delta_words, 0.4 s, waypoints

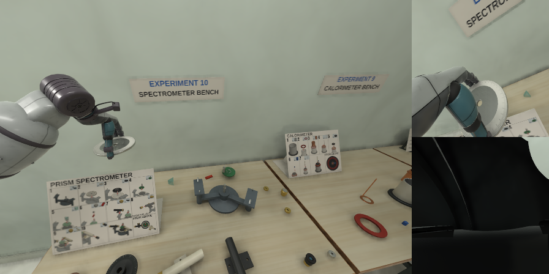R 720 85 280, 0 100 -1, -85 1 53, 119, tips 21 -14 152, 30 130 154, 6 130 155. L -373 301 483, 0 100 0, 32 0 -95, 119, tips 22 26 145, 30 -136 151, 6 -135 152. Base. Head -3 29. Camera 1558, 0 48 87, 100 0 0

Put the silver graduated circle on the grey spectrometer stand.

R left 1 up 2 near 4 tipaway 0t500500500i500500500m500500500 L left 1 up 3 near 3 tipaway 0t498487503i498524506m502511502 B524491500
